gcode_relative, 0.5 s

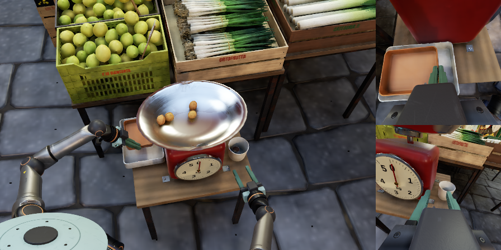R 662 -206 724, 61 71 -34, 77 -63 8, 41. L 549 235 651, 42 -42 -81, -70 -71 1, 2. Camera 42 -389 1983, 45 32 -83, 56 -83 -1

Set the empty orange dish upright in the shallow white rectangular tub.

T2 G91 G1 X0.7 Y-1.4 Z-57.2 A0.1 B-0.2 C0.4 S0.0
